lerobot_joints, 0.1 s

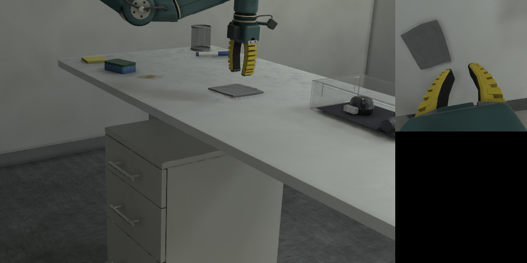R joints 15 -2 45 66 1 -109 -15, 383 -161 967, 0 3 -100, 0 -100 -3, 35. Torso joints 430. Camera -629 -1392 1322, 55 77 -32, 82 -57 3
{"j1.pos": 15.2, "j2.pos": -2.0, "j3.pos": 45.1, "j4.pos": 65.6, "j5.pos": 1.5, "j6.pos": -109.3, "j7.pos": -14.7, "grip.pos": 38, "t1.pos": 430.0}

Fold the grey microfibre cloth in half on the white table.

{"j1.pos": 11.6, "j2.pos": 5.5, "j3.pos": 39.9, "j4.pos": 57.8, "j5.pos": 2.5, "j6.pos": -103.3, "j7.pos": -11.0, "grip.pos": 37, "t1.pos": 430.0}
